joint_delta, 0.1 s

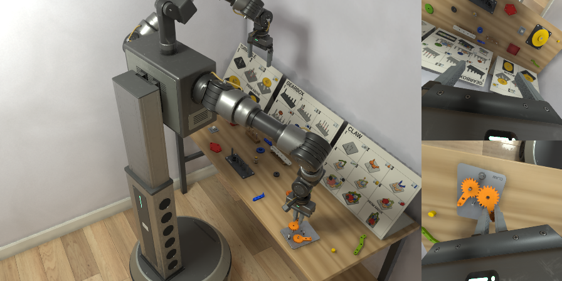R joints 62 83 -123 105 -31 -16 94, 231 -559 56, 0 0 -100, -16 99 0, 13. L joints 132 -10 -133 83 -43 46 -173, 537 -13 460, 0 0 -100, 0 100 0, 110. Torso joints 863. Base. Camera -776 -1215 1449, 49 59 -64, 75 -66 -2

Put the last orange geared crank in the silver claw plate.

R492493498493511499500487 L500500500501500500500500 B500500500
